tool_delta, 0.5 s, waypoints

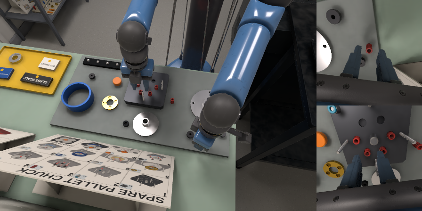R -69 574 375, 0 100 0, 99 0 -14, 32. L 130 600 182, 0 100 0, -53 0 -85, 32. Base. Camera 659, -1 89 46, 100 1 0

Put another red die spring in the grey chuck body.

R494559461500500419500 L500500500 B500500500
